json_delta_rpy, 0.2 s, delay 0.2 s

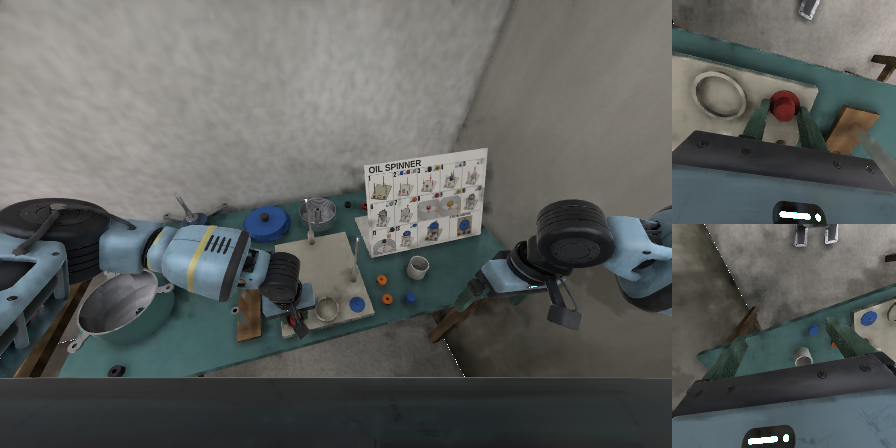R 336 -306 194, -3 5 -100, -13 99 5, 110. L 362 106 40, 0 0 -100, -25 97 0, 39. Base. Camera 147 0 633, 67 0 -74, 0 -100 0

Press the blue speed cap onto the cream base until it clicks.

{"right": {"position": {"x": -0.5, "y": 5.7, "z": -3.6}, "rotation": {"roll": -1.0, "pitch": -0.3, "yaw": 2.0}}}
